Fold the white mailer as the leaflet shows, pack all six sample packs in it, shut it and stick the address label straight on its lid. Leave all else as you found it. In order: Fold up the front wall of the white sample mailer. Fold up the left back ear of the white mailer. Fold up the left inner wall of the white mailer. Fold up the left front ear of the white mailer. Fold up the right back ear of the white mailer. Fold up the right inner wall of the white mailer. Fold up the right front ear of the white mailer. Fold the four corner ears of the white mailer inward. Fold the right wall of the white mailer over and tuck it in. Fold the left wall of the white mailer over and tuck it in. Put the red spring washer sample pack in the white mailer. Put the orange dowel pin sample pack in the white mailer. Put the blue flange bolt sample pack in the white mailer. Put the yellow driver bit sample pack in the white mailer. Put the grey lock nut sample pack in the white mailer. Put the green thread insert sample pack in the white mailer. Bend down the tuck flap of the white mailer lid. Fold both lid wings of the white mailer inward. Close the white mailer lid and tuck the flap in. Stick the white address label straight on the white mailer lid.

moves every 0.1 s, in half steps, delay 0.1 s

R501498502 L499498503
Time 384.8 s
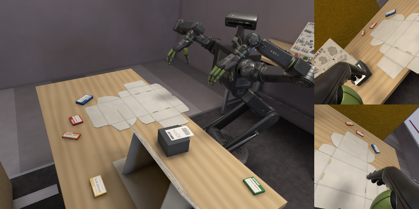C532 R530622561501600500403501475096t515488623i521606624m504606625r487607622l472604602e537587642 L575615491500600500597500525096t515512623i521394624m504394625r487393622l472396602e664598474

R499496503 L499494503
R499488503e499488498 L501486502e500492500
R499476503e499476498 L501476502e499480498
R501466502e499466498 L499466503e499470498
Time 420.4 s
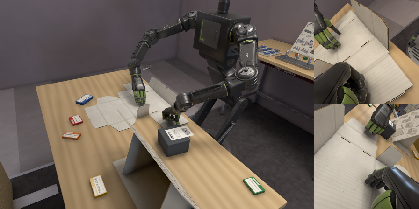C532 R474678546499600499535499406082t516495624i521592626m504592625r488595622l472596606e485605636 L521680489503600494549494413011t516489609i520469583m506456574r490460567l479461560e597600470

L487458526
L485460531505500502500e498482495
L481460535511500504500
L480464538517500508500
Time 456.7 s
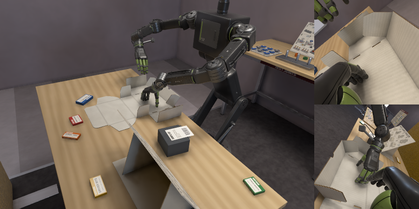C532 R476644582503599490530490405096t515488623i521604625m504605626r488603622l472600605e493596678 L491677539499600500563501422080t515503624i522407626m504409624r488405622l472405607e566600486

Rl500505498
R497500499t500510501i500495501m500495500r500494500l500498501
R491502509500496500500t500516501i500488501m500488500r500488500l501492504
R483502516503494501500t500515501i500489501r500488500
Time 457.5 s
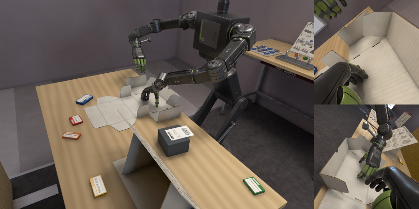C532 R471645588503600492537491407057t515514624i521586626m504585626r488584622l472581610e494596678 L491677539499600500563501422080t515503624i522407626m504409624r488405622l472405607e566600486

R480504520503494501500i500489500m500488500r500488500l500497499
R479504521503494501500t500502500i500489500m500493500r500495500l500497500
R481504522503492501500t500502500i500495500m500494500r500495500
R480502520503492501500t500499500i500499500m500499500
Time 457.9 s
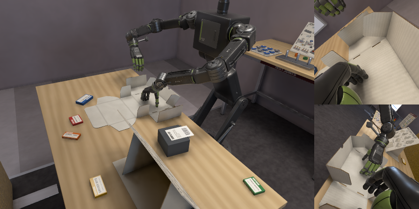C532 R467646593503600493542493409038t515521625i521573626m504574626r488574622l472575609e494596679 L491677539499600500563501422080t515503624i522407626m504409624r488405622l472405607e566600486

R480506520503492501500t500508498i500496499m500497499r500498500l500499500
R481508517503492501500t500500499i500498500m500499500
R488514512t500506499i500495499m500497499
R492518506502498499500t500497501i500500501m500499500
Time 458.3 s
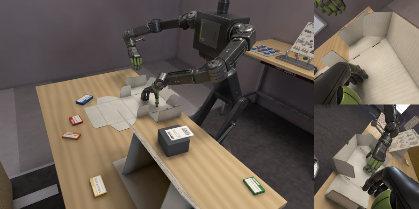C532 R464648597503600495546494412032t515524623i521571625m504571625r488572622l472574610e494596678 L491677539499600500563501422080t515503624i522407626m504409624r488405622l472405607e566600486

R496518502t500498501i500501500
R499514498m500501501
R500512496
R500512496
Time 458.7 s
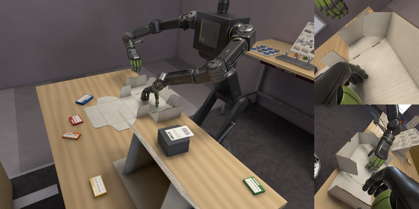C532 R464651598503600495547494412034t515523624i521571625m504571625r488572622l472574610e494597678 L491677539499600500563501422080t515503624i522407626m504409624r488405622l472405607e566600486

R501512497
R499510498
R499506498
hold
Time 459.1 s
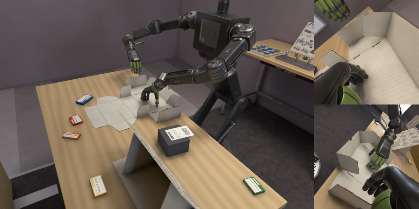C532 R464653598503600495547494412034t515523624i521572625m504572626r488572622l472574610e494598677 L491677539499600500563501422080t515503624i522407626m504409624r488405622l472405607e566600486

hold
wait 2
R505518487t500505500i500495500m500494499r500495500l500496500
R509536476
R509546476t500505500i500495500m500494500r500495500l500496500
